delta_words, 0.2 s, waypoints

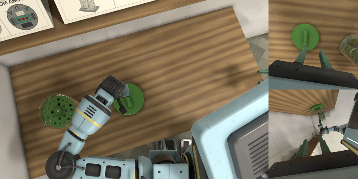R 541 850 218, -99 14 6, -6 0 -100, 38. L -77 944 151, -1 100 0, -98 -1 -19, 42. Base. Camera 1118, 0 98 19, 100 0 0

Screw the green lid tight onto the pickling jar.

R right 0 L right 47 down 94 away 11 ccw 6 tipright 1 B500500500
